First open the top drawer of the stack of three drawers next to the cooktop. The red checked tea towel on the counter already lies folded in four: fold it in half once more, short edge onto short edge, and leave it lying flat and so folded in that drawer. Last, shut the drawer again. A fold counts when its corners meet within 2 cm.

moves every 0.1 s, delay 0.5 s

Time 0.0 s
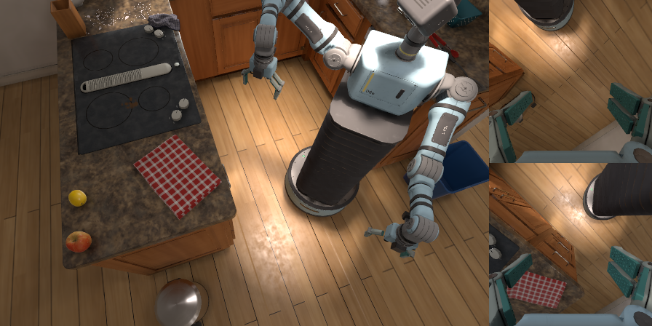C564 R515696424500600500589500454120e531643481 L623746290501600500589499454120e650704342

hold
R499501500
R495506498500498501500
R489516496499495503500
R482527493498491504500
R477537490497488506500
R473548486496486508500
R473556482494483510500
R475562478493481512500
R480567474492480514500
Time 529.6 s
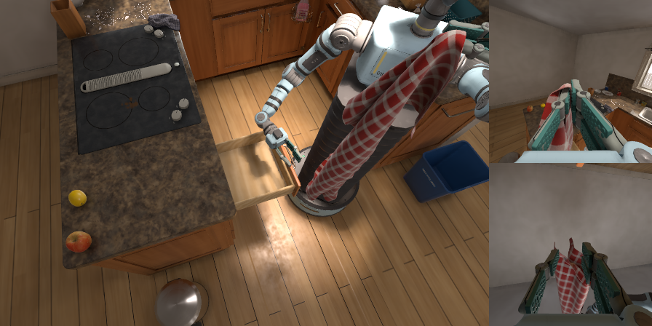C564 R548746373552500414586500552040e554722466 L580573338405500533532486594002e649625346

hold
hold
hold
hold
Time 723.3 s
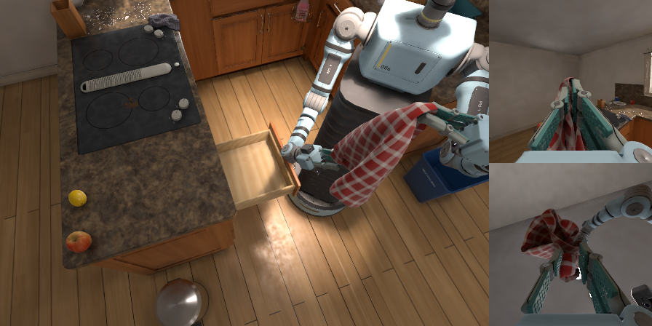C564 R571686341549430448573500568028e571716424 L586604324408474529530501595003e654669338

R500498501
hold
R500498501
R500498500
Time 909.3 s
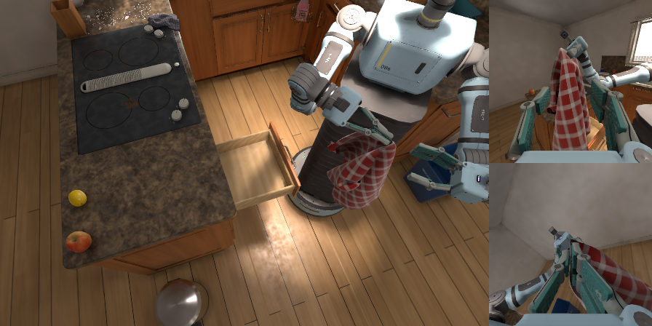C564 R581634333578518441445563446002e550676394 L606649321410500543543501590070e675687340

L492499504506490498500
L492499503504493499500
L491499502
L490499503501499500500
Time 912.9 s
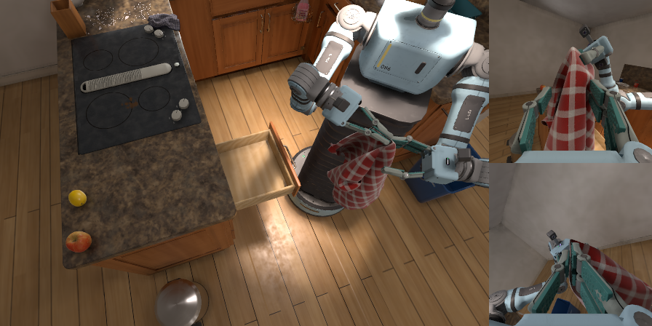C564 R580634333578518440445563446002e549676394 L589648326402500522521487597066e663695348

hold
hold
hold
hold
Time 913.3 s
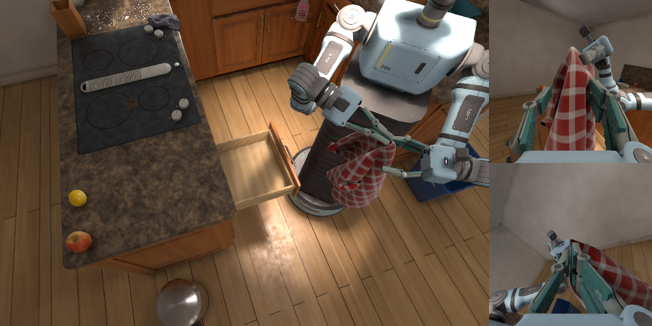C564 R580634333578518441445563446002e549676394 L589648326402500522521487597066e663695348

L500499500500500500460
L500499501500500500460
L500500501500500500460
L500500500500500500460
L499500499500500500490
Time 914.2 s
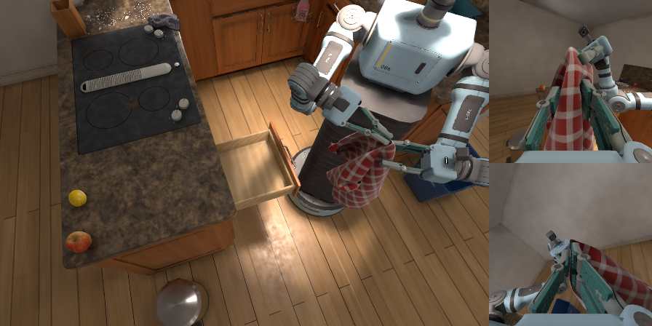C564 R580634333578518440444563446002e549676394 L589648327402500522522487597027e663695348

L500500500500500500495
L500500500500500500495
L500500500
hold
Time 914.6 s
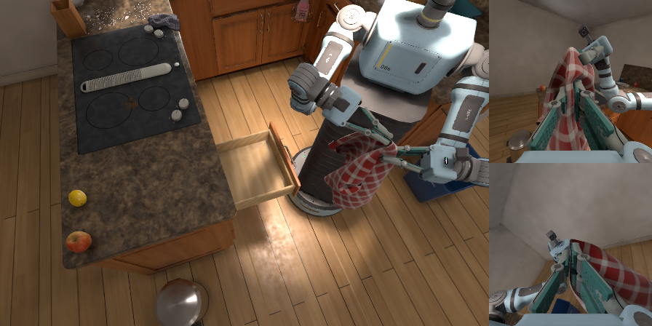C564 R580634332578517440445563446002e550676394 L589648326402500521521487597010e663695348

hold
L500500499501499500490
hold
hold
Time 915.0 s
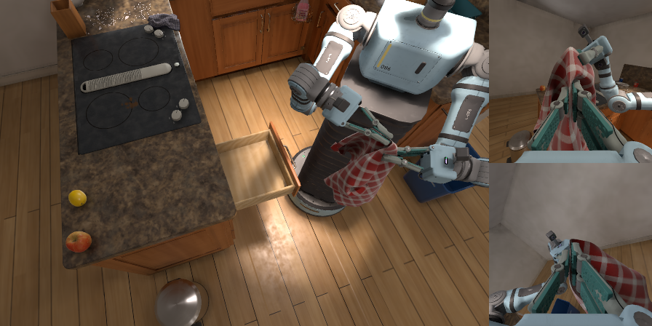C564 R580634332578518440444563446002e550676394 L589648327402500522522487597004e663695348

hold
hold
hold
hold
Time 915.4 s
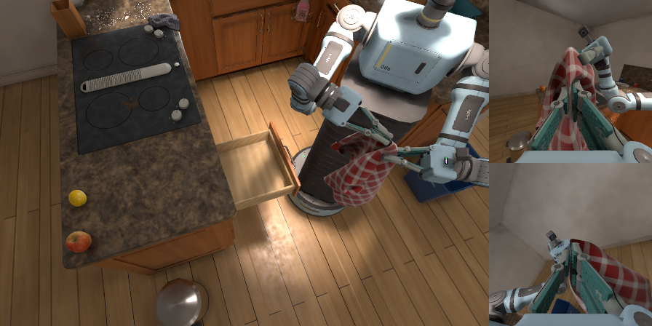C564 R580634332578517440444563446002e550676394 L589648327402499522522487597003e663695348

hold
hold
hold
hold
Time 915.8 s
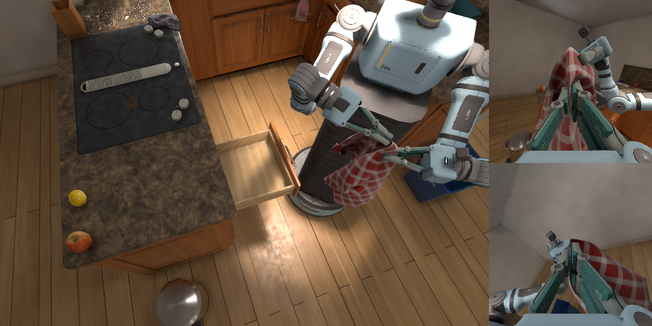C564 R580634332578517440444563446002e550676394 L589648327402499522522487597003e663695349

hold
hold
hold
hold
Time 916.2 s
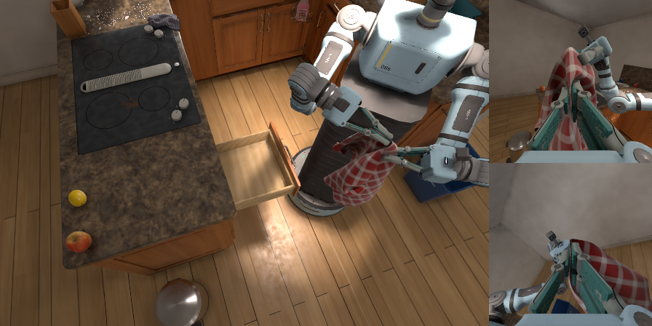C564 R580634332578517440444563446002e550676394 L589648327402499522522487597003e663695349

hold
hold
hold
hold
hold
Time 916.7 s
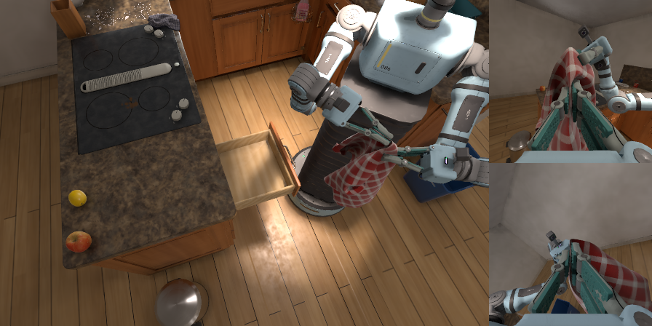C564 R580634332578517440444563446002e550676394 L589648327402499522522487597003e663695349

R500500501501499500518
hold
L500500500
hold
hold
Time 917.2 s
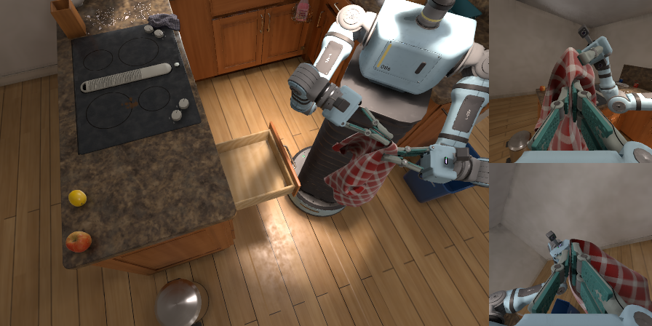C564 R580634332578517440444563446002e550676394 L589648327402499522522487597003e663695349

hold
hold
R497498503
R493497505
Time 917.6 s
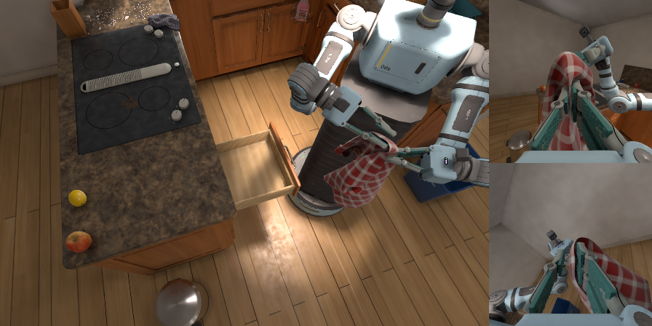C564 R580634332579518441445563446021e549676394 L589648326402500521521486597003e663695349

R491496505
R491496504
R492496505
R492496505
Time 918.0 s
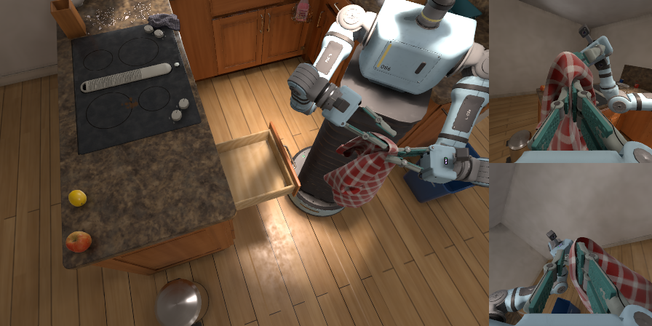C564 R580634332579518441445563446021e549676394 L589648326402500521521486597003e663695349

R492495504
R491494505
R489494506
R487493506
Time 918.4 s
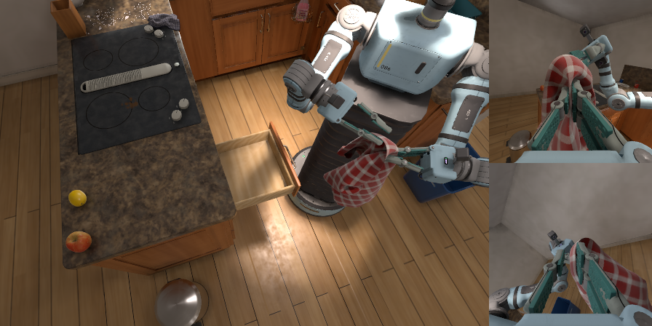C564 R577633334579518441445563446021e546674395 L589648326402500521521486597003e663695349

R485492506
R486492506
R486492506
R486492505
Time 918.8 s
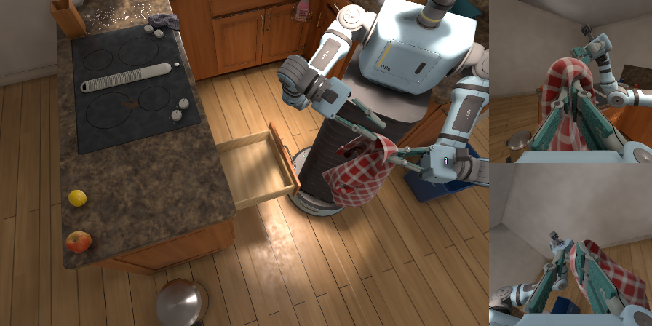C564 R573631336579518441445563446021e543672397 L589648326402500521521486597003e663695349

R486492504
R488492505
R493495503
R498498501
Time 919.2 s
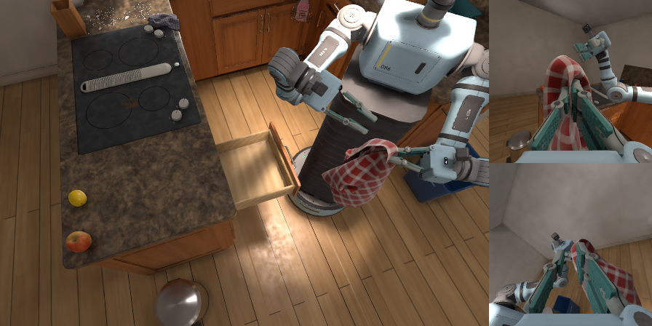C564 R567627339579518441445564446021e539669399 L589648326402500521521486597003e663695349

hold
hold
hold
hold
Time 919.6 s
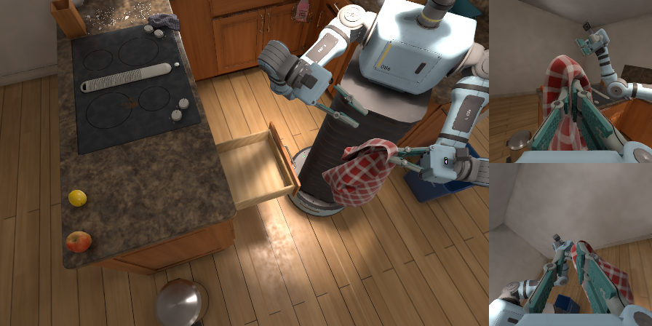C564 R561624341579518441445563446021e535664401 L589648326402500521521486597003e663695349

hold
hold
hold
hold
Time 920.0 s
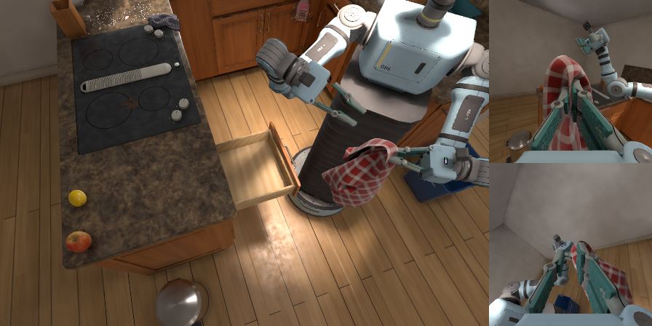C564 R561624341579518441445563446021e535664402 L589648326402500521521486597003e663695349

hold
hold
hold
hold
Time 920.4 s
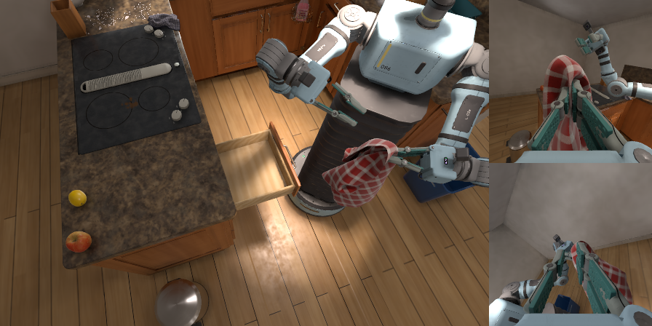C564 R561624341579518441445563446021e535664402 L589648326402500521521486597003e663695349

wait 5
R497502502504501496519
R494504505509503492500
R491505507512504489500
R490506508514503488500
R490507508515503488500
R491507506514503488500
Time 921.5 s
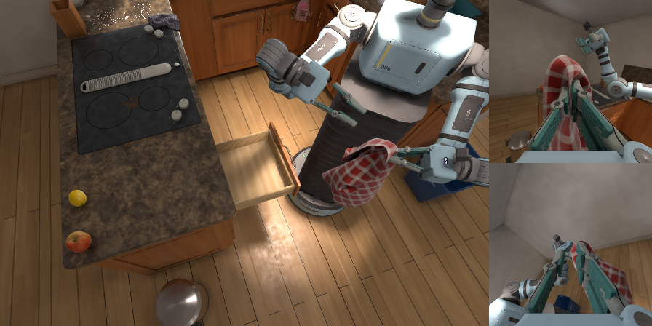C564 R561624341579518441445564446021e535664402 L589648326402500521521486597003e663695349

R491506506514503488500
R491506506514503488500
R491507506514504488500
R491508506514504488500
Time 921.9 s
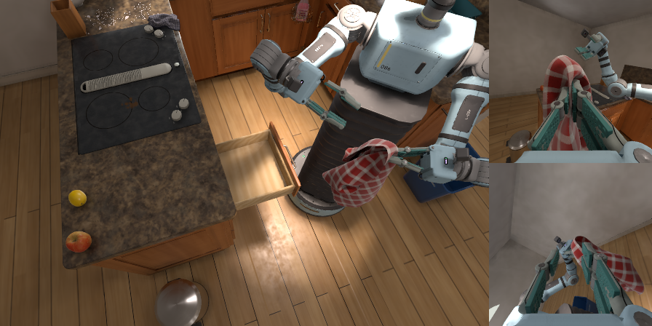C564 R557626344578516440454581462040e533666405 L589648326402500521521486597003e663695349

R492508506514503489500
R492509506515503488500
R493510505514503488500
R494510504513503488500
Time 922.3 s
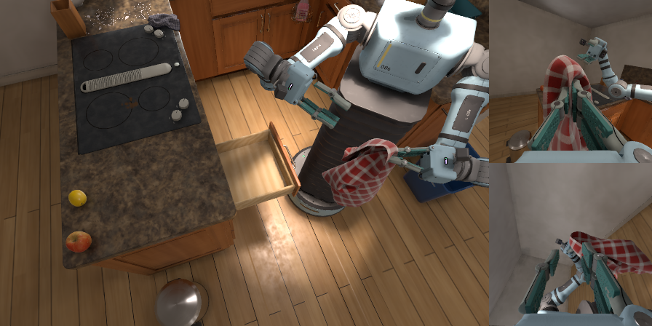C564 R552629346578515439469594483040e530669409 L589648326402500521521486597003e663695349

R495511504513503488500
R496513505514502487500
R496514504514502487500
R495514503513503487500
